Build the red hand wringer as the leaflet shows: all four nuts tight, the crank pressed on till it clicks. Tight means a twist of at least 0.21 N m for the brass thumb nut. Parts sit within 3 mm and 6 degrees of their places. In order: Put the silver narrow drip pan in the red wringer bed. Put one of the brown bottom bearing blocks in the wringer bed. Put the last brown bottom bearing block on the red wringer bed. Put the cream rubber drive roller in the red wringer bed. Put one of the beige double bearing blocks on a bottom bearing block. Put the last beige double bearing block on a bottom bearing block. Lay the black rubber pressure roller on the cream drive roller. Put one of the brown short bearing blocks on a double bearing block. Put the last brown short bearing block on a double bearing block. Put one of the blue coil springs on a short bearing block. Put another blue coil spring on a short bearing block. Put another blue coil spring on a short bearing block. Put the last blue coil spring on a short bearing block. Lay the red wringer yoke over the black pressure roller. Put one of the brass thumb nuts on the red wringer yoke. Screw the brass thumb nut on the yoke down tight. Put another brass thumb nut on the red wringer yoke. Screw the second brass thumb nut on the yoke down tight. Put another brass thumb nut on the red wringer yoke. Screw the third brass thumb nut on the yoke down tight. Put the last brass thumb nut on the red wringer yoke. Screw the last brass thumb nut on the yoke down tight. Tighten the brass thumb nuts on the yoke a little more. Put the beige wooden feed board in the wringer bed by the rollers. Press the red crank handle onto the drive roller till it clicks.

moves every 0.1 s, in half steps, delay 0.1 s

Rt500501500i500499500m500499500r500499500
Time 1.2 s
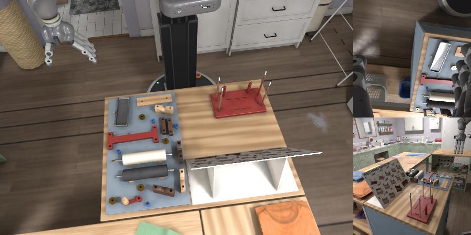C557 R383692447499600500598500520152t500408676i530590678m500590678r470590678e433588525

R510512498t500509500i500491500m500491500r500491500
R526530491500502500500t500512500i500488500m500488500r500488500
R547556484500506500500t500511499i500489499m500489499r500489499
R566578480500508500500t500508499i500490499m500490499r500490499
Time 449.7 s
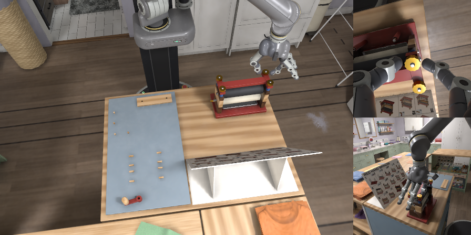C557 R586716445499600500599501485033t500471675i530620661m500527678r470620661e501604474

R500500500500448500500
R500500500502444499500i500501499
R500500500502454499500
R500500500500476500500r500501499
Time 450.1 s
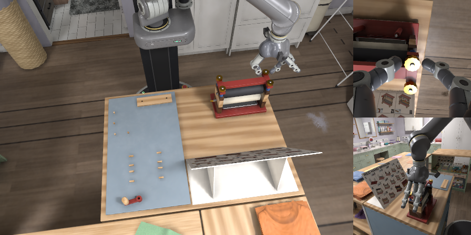C557 R586716445500600500598500520034t500470675i530624657m500527678r470624658e500605472

hold
hold
Rr500502498
Rt500504500m500496500r500502498
hold
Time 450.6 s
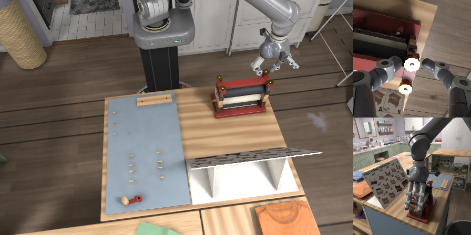C557 R586716445499600500595500530034t500470675i530625657m500527678r470623658e500605471

Rm500496500r500502498
Rt500504500m500496500
Rm500496500
Rt500499500m500499500
Rt500507498i500497502m500488496r500501499
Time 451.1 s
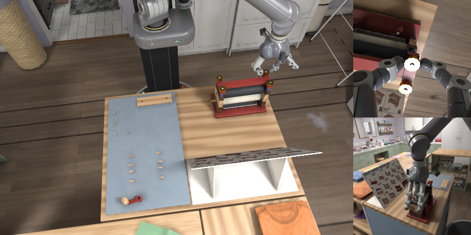C557 R586716445499600500595500530026t500474676i530625657m500523678r470622659e500605471

Rt500516494i500493506m500474489r500497502
Rt500524490i500492506m500464482r500494505
Ri500492506r500492506
R497498499t500523491i500492506m500465483r500494504
Ri500492505r500496503
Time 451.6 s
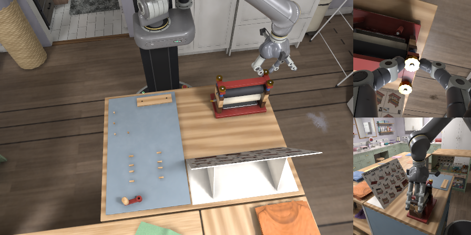C557 R586716445499600500595500530021t500476675i530616663m500521677r470614666e500605471

R499498498500508500500i500492505r500499500
R500498500500524500500i500492505r500501499
R500498500498536501500i500492504
R500498500498540501500i500492504r500495503
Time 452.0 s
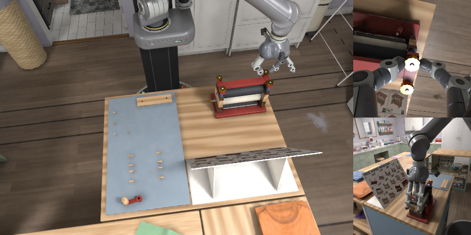C557 R586716445500600501597500522021t500476675i530607670m500521677r470607670e500605472

R498498501500540500500i500493504
R500498504500540500500
R502500504500532500500i500496503r500497501
R501500502
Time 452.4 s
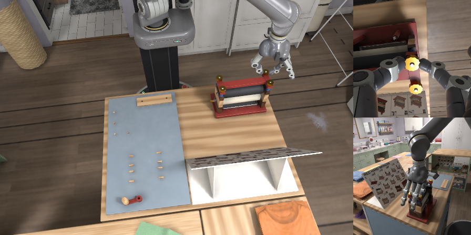C557 R586716445499600500600501492020t500477675i530598674m500520677r470603673e501604474

Ri500497501r500498501
Rr500496502
R500498500500502500500
Rt500512495m500480492r500498501
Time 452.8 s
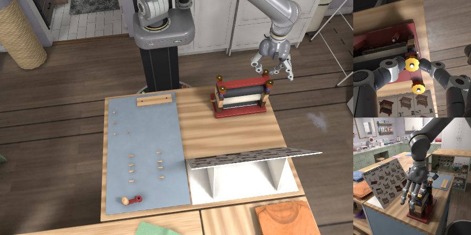C557 R586716445500600500599500486020t500477675i530594676m500520677r470599675e501604474

Rt500501500i500501500m500498500r500502499
Rt500499500m500501500r500503498
Rt500498500m500502500
Rt500497500m500503500
Rt500497500m500503500r500501500
